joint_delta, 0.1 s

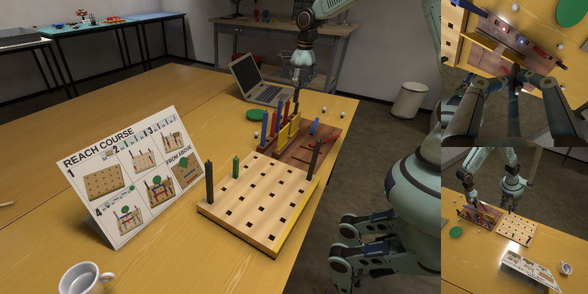R joints 16 19 96 2 57 75, 468 -135 997, 0 -1 -100, -3 -100 1, 9, tips 0 -10 144, 13 5 145, -13 5 145. Torso joints 248. Base. Camera 182 848 1373, 47 -67 -58, -82 -57 -1

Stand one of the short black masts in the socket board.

R428460568491475575491t500509495i480493488m518492490 B500500500
